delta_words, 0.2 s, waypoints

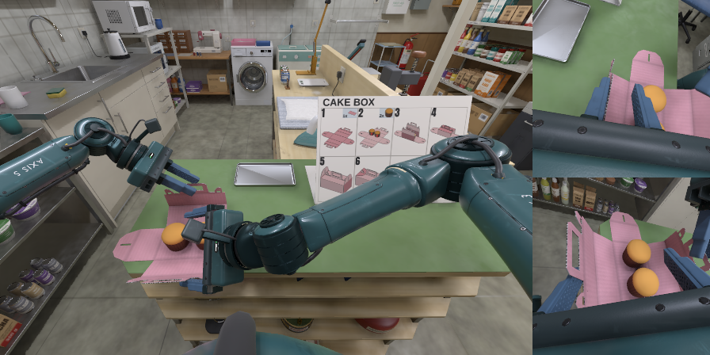R -144 360 229, -78 54 31, -4 -55 84, 110. L -179 342 387, 77 64 4, 5 0 -100, 31. Base. Head -6 39. Camera 1343, 0 64 77, 100 0 0

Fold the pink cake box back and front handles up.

R right 0 close 1 L down 5 away 5 tipaway 0 close 5 B500500500
